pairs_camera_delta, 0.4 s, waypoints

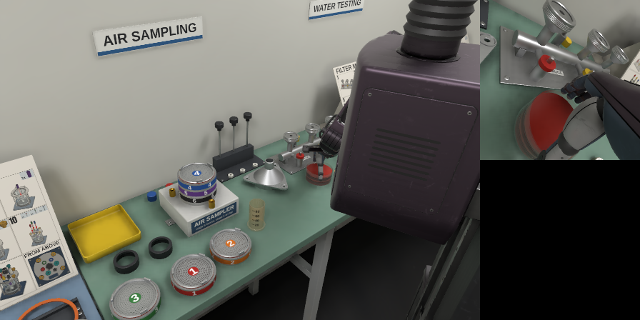R 258 28 1193, -1 83 56, 5 -56 83, 81, tips 12 -14 101, 18 91 103, 4 91 104, -10 93 101, -24 88 85. Base. Camera 1487, 1 -84 -54

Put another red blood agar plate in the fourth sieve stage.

position x=+0 y=-1 z=+0 rotation rx=+0.1 ry=+0.0 rz=+0.1 grip=-11 thumb thumb_x=+0 thumb_y=+11 thumb_z=+4 index index_x=+0 index_y=-5 index_z=+2 middle middle_x=+0 middle_y=-8 middle_z=+2 ring ring_x=+0 ring_y=-10 ring_z=+1 little little_x=+0 little_y=-7 little_z=+4 | base forward=+0 left=+0 turn_left=+0.0
